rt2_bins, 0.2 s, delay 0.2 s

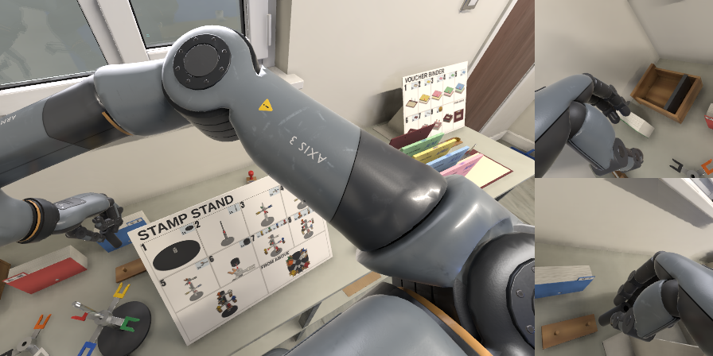R 507 137 205, 0 0 -100, 69 -73 0, 8, tips 17 33 123, 24 58 124, 6 59 124, -14 43 56. L 468 425 275, 0 -1 -100, -50 -86 0, 47, tips 17 -15 123, 26 -78 125, 6 -79 125, -13 -40 67. Base. Camera 121 -40 621, 61 -35 -72, -49 -87 0

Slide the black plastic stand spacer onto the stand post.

0 120 135 141 128 128 141 255 128 128 128 128 128 128 128 128 128 128 128 128 128 128 128 128 128 128 129 128 128 128 128 128 128 128 128 128 128 128 128 128 128 128
